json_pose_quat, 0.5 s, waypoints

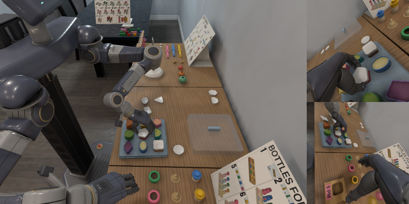R 400 -361 213, 0 0 -100, 50 86 0, 96, tips 15 -12 123, 21 106 124, 4 106 125, -13 107 122, -28 104 102. L 385 -2 51, 2 -1 -100, -97 -24 -2, 45, tips 14 -15 124, 24 -75 125, 6 -75 125, -10 -43 56, -22 -42 51. Camera 564 -514 759, -17 71 -68, 97 22 -2
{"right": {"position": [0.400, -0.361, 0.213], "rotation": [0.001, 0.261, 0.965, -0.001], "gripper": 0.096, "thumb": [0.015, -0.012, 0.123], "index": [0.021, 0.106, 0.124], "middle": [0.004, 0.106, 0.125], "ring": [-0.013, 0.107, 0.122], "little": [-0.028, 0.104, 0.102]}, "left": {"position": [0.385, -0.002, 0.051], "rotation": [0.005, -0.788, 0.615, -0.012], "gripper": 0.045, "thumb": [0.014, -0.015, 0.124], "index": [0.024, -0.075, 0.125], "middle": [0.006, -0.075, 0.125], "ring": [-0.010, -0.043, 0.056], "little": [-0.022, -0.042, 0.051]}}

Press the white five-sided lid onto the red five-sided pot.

{"right": {"position": [0.400, -0.361, 0.212]}, "left": {"position": [0.385, 0.000, 0.043], "rotation": [0.004, -0.789, 0.615, -0.011], "gripper": 0.030, "thumb": [0.017, -0.033, 0.122], "index": [0.023, -0.066, 0.124], "middle": [0.007, -0.068, 0.124], "ring": [-0.010, -0.043, 0.055], "little": [-0.021, -0.041, 0.051]}}
